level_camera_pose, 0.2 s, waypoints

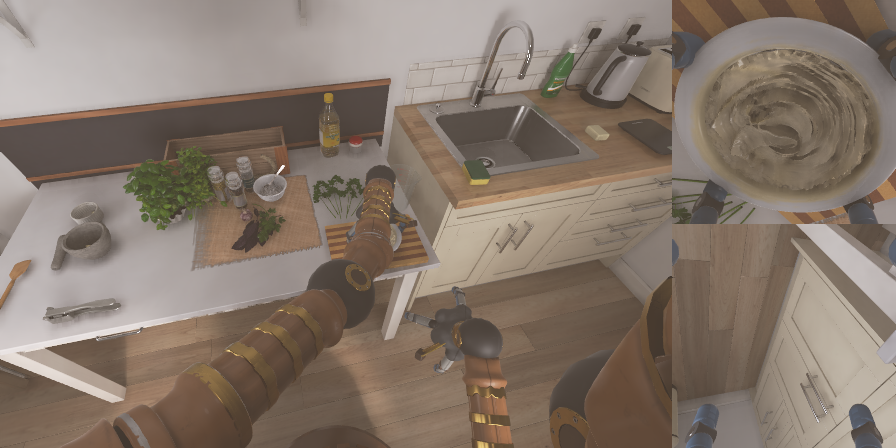R 312 861 347, 12 89 44, 30 -45 84, 195, tips 0 -110 179, 109 0 179, 0 109 179, -109 0 179. L 134 835 656, 6 99 11, 31 9 -95, 159, tips 0 91 179, 88 0 179, -1 -88 179, -81 0 179. Camera 885, 0 76 65, 100 0 0
R578715337512589544530455584195t500500500i500500500m500500500r500500500 L534709414506599511531509405159t500500500i500500500m500500500r500500500

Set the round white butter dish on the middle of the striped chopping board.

L534710414506599511531509405144t500490501i485500501m501518501r512500501
